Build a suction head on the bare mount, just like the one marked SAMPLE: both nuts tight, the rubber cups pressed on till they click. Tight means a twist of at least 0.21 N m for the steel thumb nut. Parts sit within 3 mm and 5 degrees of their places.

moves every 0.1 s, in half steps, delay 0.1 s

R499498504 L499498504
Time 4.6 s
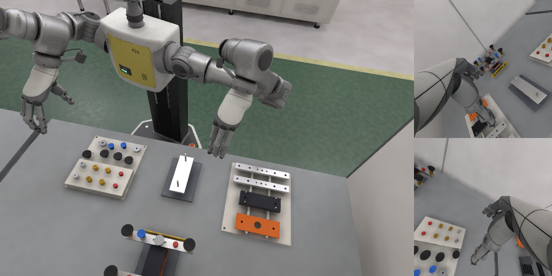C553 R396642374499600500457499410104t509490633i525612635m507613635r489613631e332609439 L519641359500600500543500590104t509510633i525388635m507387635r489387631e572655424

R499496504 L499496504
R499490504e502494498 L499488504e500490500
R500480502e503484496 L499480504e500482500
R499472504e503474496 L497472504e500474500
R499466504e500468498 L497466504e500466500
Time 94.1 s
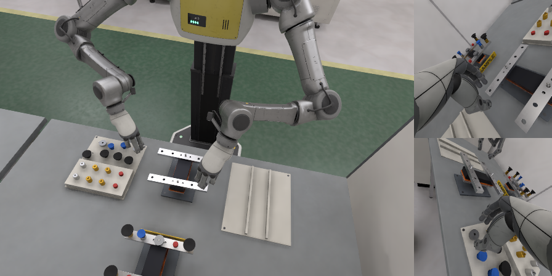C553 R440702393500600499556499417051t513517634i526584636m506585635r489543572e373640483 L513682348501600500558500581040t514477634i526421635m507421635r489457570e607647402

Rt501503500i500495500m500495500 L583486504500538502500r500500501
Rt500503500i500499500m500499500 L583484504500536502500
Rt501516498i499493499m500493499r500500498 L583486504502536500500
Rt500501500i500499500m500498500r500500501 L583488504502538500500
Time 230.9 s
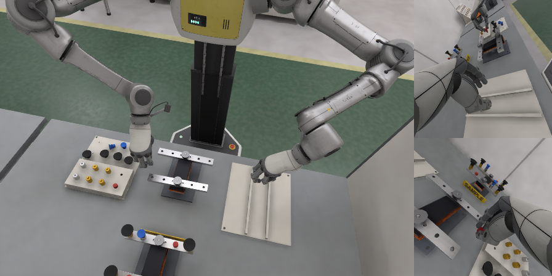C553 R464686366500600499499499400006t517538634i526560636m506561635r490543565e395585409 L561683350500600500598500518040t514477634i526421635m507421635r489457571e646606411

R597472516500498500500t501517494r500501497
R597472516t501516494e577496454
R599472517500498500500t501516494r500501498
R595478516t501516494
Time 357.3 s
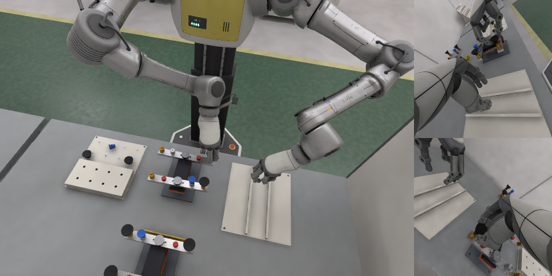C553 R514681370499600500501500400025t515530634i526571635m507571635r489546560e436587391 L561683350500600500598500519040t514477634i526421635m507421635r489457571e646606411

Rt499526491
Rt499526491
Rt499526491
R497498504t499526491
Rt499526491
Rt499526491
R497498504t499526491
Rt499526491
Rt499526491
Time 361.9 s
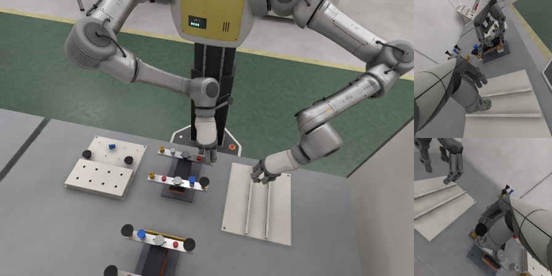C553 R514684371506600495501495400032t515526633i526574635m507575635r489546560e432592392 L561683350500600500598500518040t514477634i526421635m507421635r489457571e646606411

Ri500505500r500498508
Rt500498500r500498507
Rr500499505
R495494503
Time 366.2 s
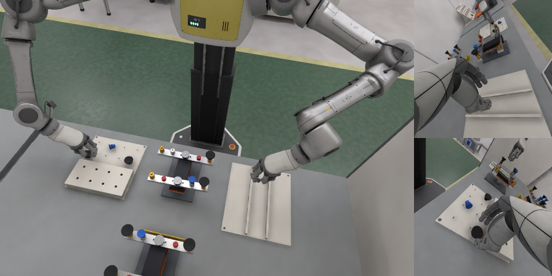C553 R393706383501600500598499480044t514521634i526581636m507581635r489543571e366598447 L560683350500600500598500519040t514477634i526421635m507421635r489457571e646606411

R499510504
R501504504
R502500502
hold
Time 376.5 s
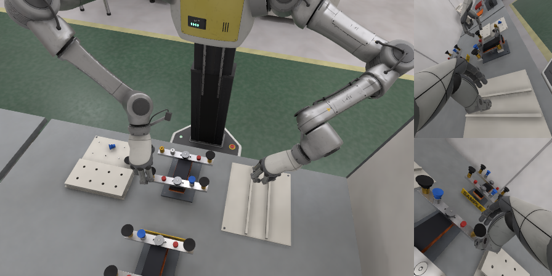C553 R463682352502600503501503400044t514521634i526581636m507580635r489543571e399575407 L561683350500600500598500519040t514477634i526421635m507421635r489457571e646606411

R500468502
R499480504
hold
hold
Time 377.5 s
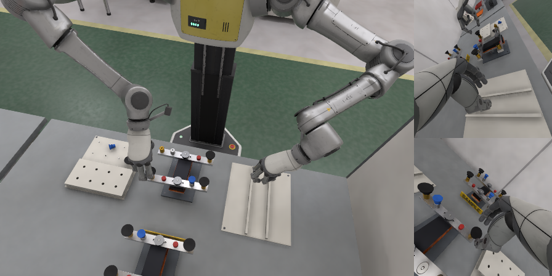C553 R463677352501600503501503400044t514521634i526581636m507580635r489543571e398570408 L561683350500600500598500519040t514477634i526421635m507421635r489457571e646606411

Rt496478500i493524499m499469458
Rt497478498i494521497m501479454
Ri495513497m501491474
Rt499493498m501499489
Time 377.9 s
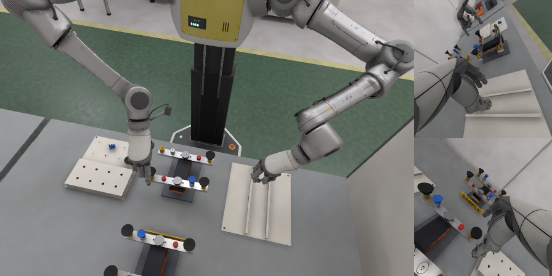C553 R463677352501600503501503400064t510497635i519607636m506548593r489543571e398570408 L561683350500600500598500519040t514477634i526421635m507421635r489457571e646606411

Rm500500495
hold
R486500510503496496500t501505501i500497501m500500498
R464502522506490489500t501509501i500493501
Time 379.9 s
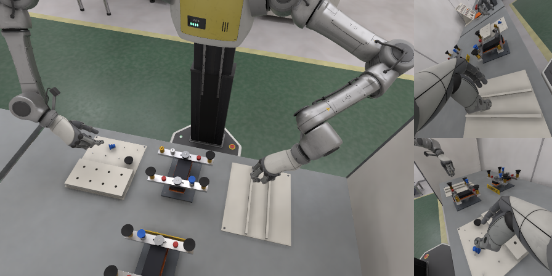C553 R408687388556574538555501416020t514525634i517576635m507547580r489543571e365588446 L560682350500600500598500519040t514477634i526421635m507421635r489457571e646607411

R493560507501498496500t499497501i499504501m500500501r500500501
R499554504
R502540502
R502518502
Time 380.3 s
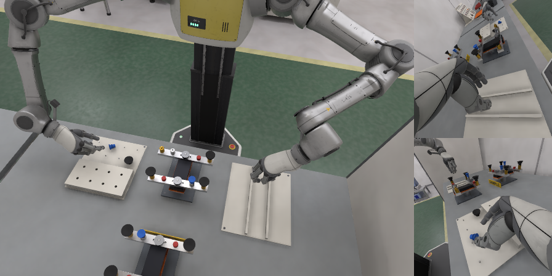C553 R405701390559571539556499417021t514525634i516577635m507547580r489543571e368601444 L560683350500600500598500519040t514477634i526421635m507421635r489457571e646607411

hold
hold
hold
hold
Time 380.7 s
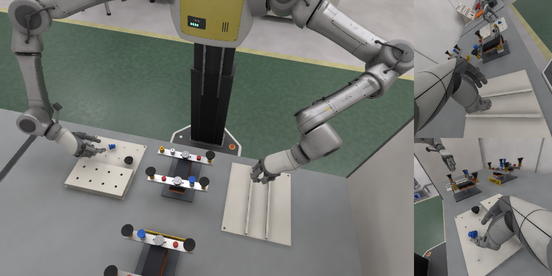C553 R406703390559571539556499417020t514525634i516577635m507547580r489543571e369603443 L560683350500600500598500518040t514477634i526421635m507421635r489457571e646607411

R502498500
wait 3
R511510508
R520522513500502500500
R522526516
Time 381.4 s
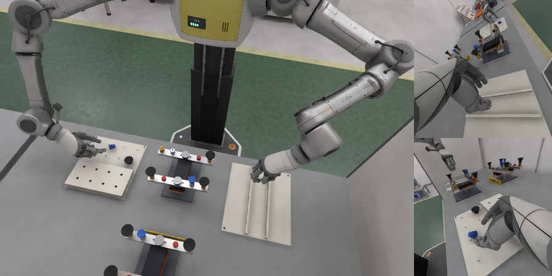C553 R406704390558571539556499417020t514525634i516577635m507547580r489543571e369604443 L560683350500600500598500519040t514477634i526421635m507421635r489457571e646607411

R518520515
R516516513
R512512510
R509508508
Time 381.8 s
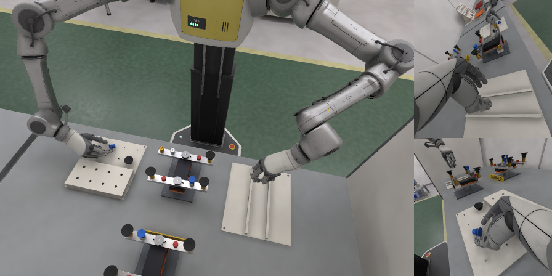C553 R410709393559571539556500417020t514525634i516577635m507547580r489543571e369607444 L560683350500600500598500519040t514477634i526421635m507421635r489457571e646607411

R505504505
R504502503
hold
R502500502
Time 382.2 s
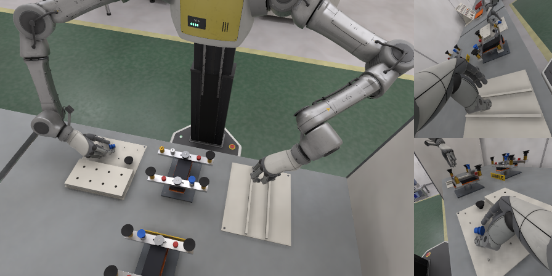C553 R412711394559571539556500417020t514525634i516577635m507547580r489543571e369608444 L560683350500600500598500519040t514477634i526421635m507421635r489457571e646607411

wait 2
Rt501503500i500499500
Rt501506500i500495500
Rt501506500
Rt501505500i500495500
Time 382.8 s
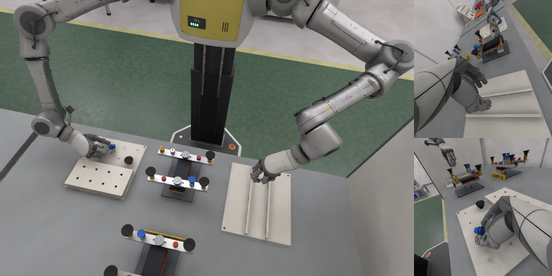C553 R412711394559571539556500417015t515529634i516574635m507547580r489543571e369608444 L560683350500600500598500519040t514477634i526421635m507421635r489457571e646607411

Rt501504500i500495500
Rt501504500i500495500
Rt501504500i500495500
Rt500503499i500497499
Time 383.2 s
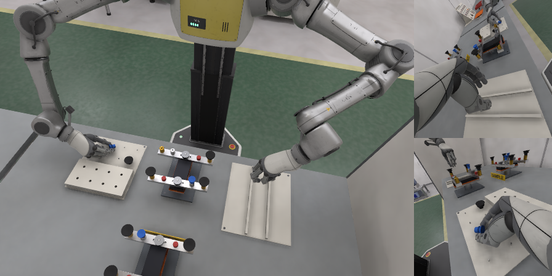C553 R412711394559571539556500417009t516533635i516569636m507547580r489543571e369608444 L560683350500600500598500519040t514477634i526421635m507421635r489457571e646607411

Rt501509497i502490497m500500498r500500498
Rt501516494i502484494m500500496r500500497
Rt502518494i503482494r500500497
Rt501517494m500500497r500500497
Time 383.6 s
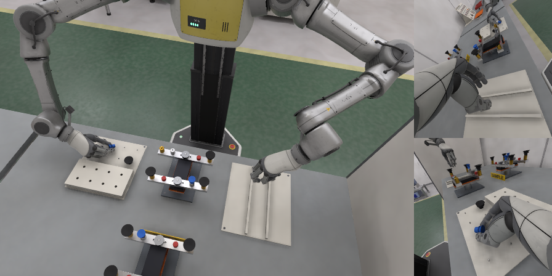C553 R412711394559571539556500417006t516535634i516568635m507547577r489544569e369608444 L560683350500600500598500519040t514477634i526421635m507421635r489457571e646607411

Rt501517495m500500497r500500497
R502496502t501517495m500500497r500500497
R502494502t501517495m500500497r500501497
R500488502t501517494m500500497r500501497
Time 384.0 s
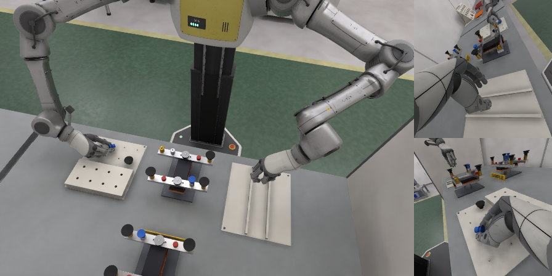C553 R412711394559571539556500417006t516535634i517568635m507547574r489544565e369608444 L560683350500600500598500519040t514477634i526421635m507421635r489457571e646607411

R500480502t501517494m500500497r500501497
R500472502t501517494m500500497r500501497
R500466502t501516495m500500497
R502460502t501516495m500501498r500501499
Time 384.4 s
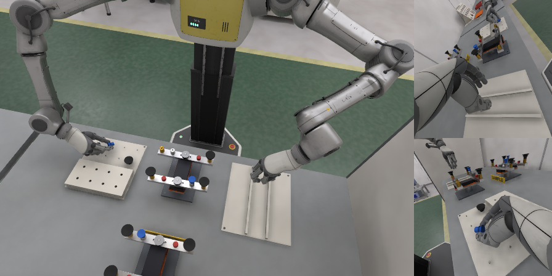C553 R412706394559571539555500417006t516535634i517568635m507547570r489545561e368605445 L560683350500600500598500519040t514477634i526421635m507421635r489457571e646607411

R502460500t501516495m500501498r500501499e496464499
R502474502t501516495m500501499
Rt501517495
R500498502t501517495
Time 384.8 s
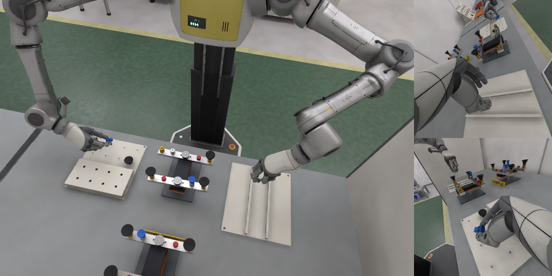C553 R412700394559571539555500417006t516535634i517568635m507548568r489546560e366598446 L560683350500600500598500518040t514477634i526421635m507421635r489457571e646606411

Rt501517495
R500492502t501517494
R504466503500500502500t501517494
R508438501499502504500t501517494
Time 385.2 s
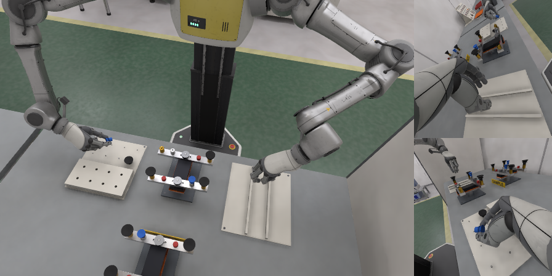C553 R412697393558571539556500417006t516535634i517568635m507548568r489546560e366596447 L560683350500600500598500519040t514477634i526421635m507421635r489457571e646606411

R525424498500504512500t501516495
R542424493500506524500t501516495
R554442491501510531500t501516495
R559464490501512533500t501516495
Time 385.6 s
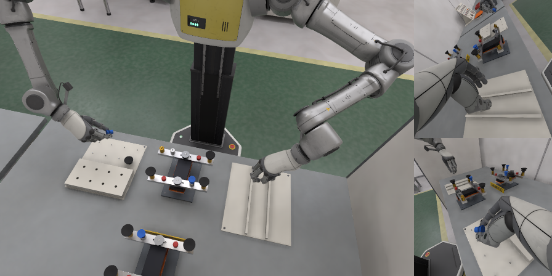C553 R418684392550578536552507415006t516535634i517568635m507548568r489546560e363583450 L560683350500600500598500519040t514477634i526421635m507421635r489457571e646606411

R561478490498510534500t501516495
R561484490496510534500t501516495
R561486490496512534500t502516495
R561486490494512534500t502516495
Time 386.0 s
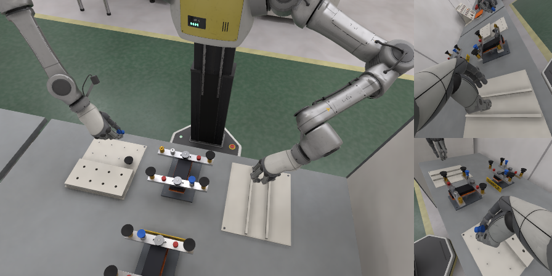C553 R430680389532589532540518410006t516535634i517568635m507548568r489546560e367570445 L560683350500600500598500519040t514477634i526421635m507421635r489457571e646607410

R561486490494512536500t502516495
R562486490494514536500t502516495
R563488488492514533500t502516495e584458413
R561492490492514533500t502516495e583478419
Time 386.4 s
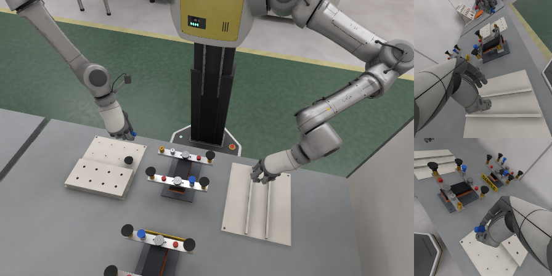C553 R443677386511596525525522406006t516535634i517568635m507548568r489546560e380557429 L560683350500600500598500518040t514477634i526421635m507421635r489457571e646607411

R560494492492514535500t502516495e584492421
R560494492490512535500t502516495e588504423
R560494492488512535500t502516495e589518428
R560496492488514533500t502516495e590530432
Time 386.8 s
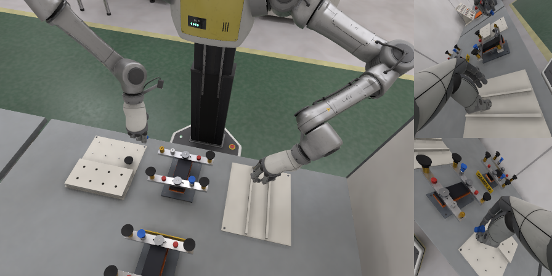C553 R455676383489598519510520402006t516535634i517568635m507548568r489546560e398554412 L560683350500600500598500518040t514477634i526421635m507421635r489457571e646607411

R562496494488514533500t502516495e592540436
R562494494486514532500t502516495e597542441
R560494494485514532500t502516495e614534446
R560496492485512532500t502516495e632524453
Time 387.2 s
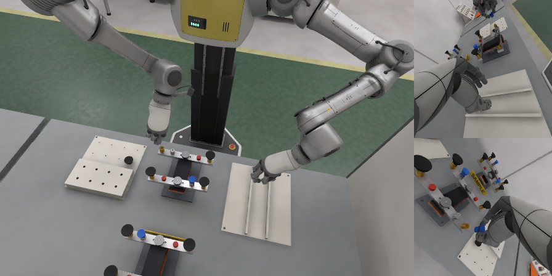C553 R468674380465593511493509401006t516535634i517568635m507548568r489546560e423562396 L561683350500600500598500519040t514477634i526421635m507421635r489457571e646606411

R560498492485512530500
R556504493485512528500
R541520497490508521500
R522536500494504511500
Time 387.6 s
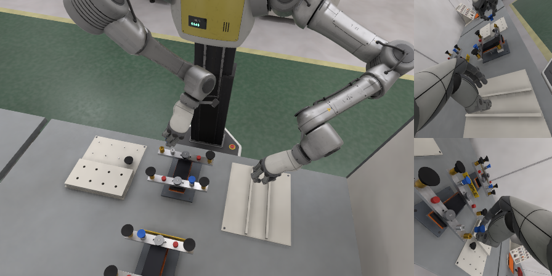C553 R478674378449586505485497401006t516535634i517568635m507548568r489546560e444566391 L561683350500600500598500519040t514477634i526421635m507421635r489457571e646606411

R508534501
R500522502
R500512502500500500500
R500506502
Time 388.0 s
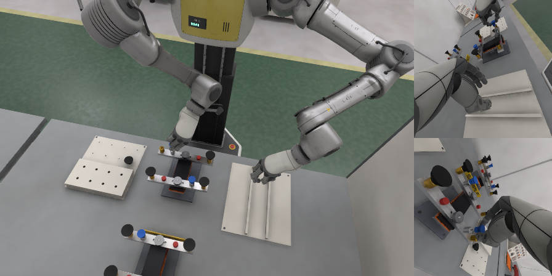C553 R480681378446584505484495401006t516535634i517568635m507548568r489546560e451573390 L560683350500600500598500518040t514477634i526421635m507421635r489457571e646607410

hold
hold
hold
hold
hold
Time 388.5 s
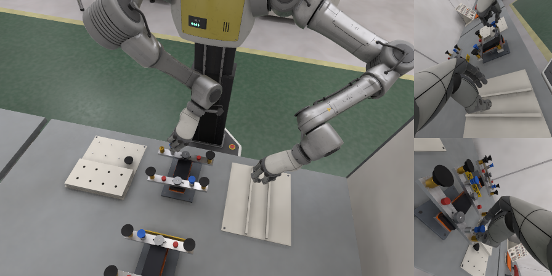C553 R480681378446584505484495401006t516535634i517568635m507548568r489546560e451574390 L561683350500600500598500519040t514477634i526421635m507421635r489457571e646607411

hold
hold
R497500504
hold
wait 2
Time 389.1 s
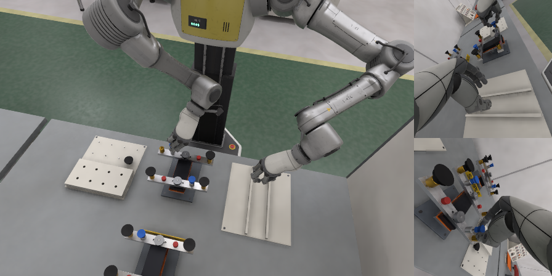C553 R480682378446584505484495401006t516535634i517568635m507548568r489546560e451574390 L561683350500600500598500519040t514477634i526421635m507421635r489457571e646607410

R498500502
R498502502
R498504502
R497506504
R497506504
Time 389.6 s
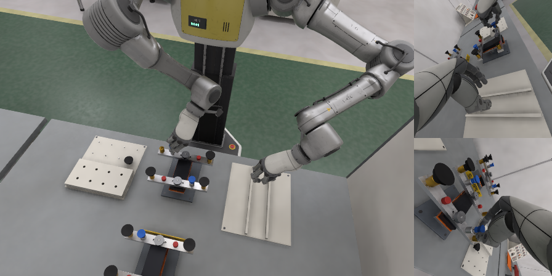C553 R480683378446584505484495401006t516535634i517568635m507548568r489546560e451575390 L561683350500600500598500519040t514477634i526421635m507421635r489457571e646607410

R500506502
hold
hold
hold
R497504504t503523492i503476491
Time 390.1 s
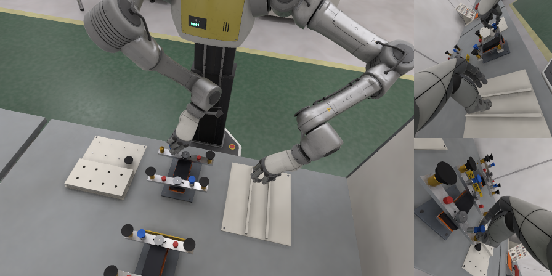C553 R480684378446584505484495401006t516535634i517568635m507548568r489546560e451576390 L561683350500600500598500518040t514477634i526421635m507421635r489457571e646606410

R498508502t504524491i504475490e494514499
Rt504525491i505474490e488518500
Rt504525491
R499496504t504524491
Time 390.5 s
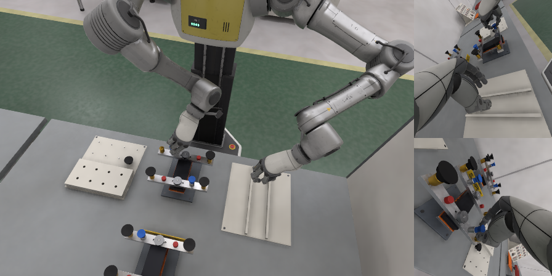C553 R480684378446584505484495401006t516536634i520567635m507548568r489546560e450578390 L561683350500600500598500519040t514477634i526421635m507421635r489457571e646607410

R498490502e486504500
R498492502
hold
R499498504
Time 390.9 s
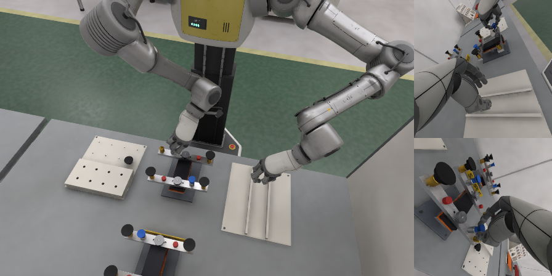C553 R480683377446584505484496401004t516537634i523566635m507548568r489546560e448579390 L561683350500600500598500519040t514477634i526421635m507421635r489457571e646606410

hold
Rt506524491i499475489
Rt506524490
R497500506498500498500t507525490i494474487
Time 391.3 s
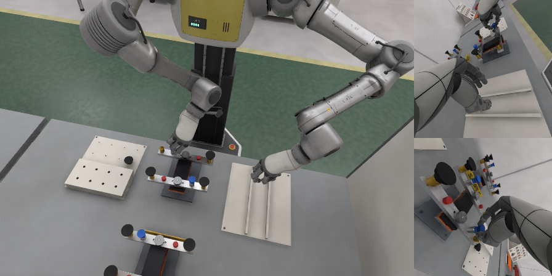C553 R480683377446584505484495401004t516537634i528565635m507548568r489546560e448579390 L561683350500600500598500519040t514477634i526421635m507421635r489457571e646607411

R495504505495500493500t501517493i492492497
R493506503495500493500t501516493i494492496
Rt499493503i495512504m500499513r500497511
Rt499497502i497508504
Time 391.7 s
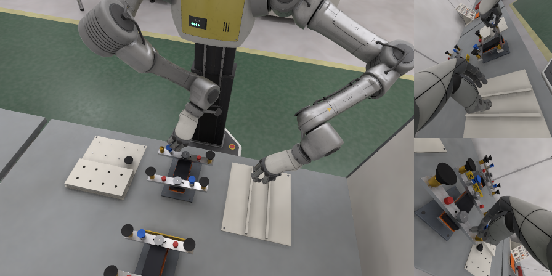C553 R480684378449586503484494401000t518544632i520554632m507548568r489546560e446580390 L561683350500600500598500519040t514477634i526421635m507421635r489457571e646607411

Rt499498502i498507504
Rt500502501
Rt501504500i499504503
Rt501506500i499503503
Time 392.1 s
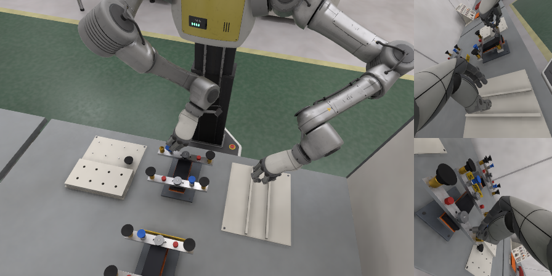C553 R480684378449586502484494401000t517540635i518554633m507547580r489543571e446580390 L561683350500600500598500519040t514477634i526421635m507421635r489457571e646607410

Rt499497499i498513502
Rt499493499i497520502
Rt499490499i497525501
Rt498489500i497531502
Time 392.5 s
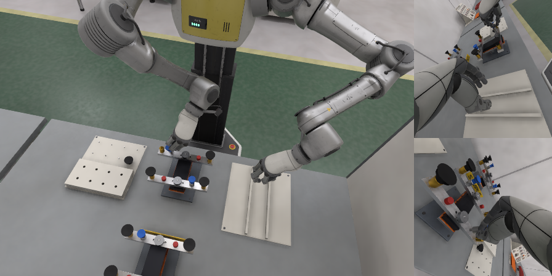C553 R480684378449586503484494401000t516538635i519555632m507547581r489543571e446580390 L561683350500600500598500518040t514477634i526421635m507421635r489457571e646607410

Rt499491500i497533502
Ri497533502
Ri498520501
Ri500494502
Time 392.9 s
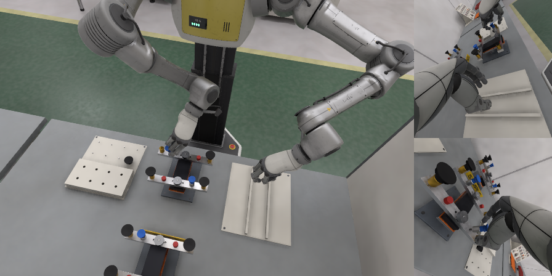C553 R479685378449586503484494401025t514526634i516588634m507547581r489543571e446580390 L561683350500600500598500518040t514477634i526421635m507421635r489457571e646607410

Ri501485502
Ri501486501
hold
hold
